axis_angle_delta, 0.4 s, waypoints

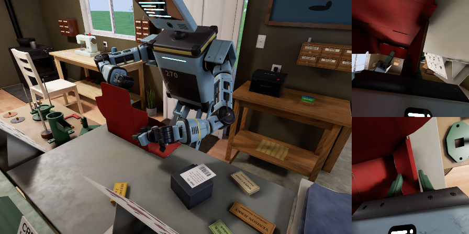R 478 -147 859, 34 1 -94, 0 -100 -1, 43. L 558 64 860, -1 -91 -42, 100 0 -2, 2. Base. Camera 1112 695 1424, -72 -50 -48, -58 81 2

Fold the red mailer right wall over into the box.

right position: 0.0 0.0 -0.4; rotation: -0.88 0.48 -0.01 0.4; gripper: 4.3
left position: 0.1 0.1 -0.2; rotation: -0.67 -0.19 0.72 0.2; gripper: 0.0
base: 0.0 0.0 0.0
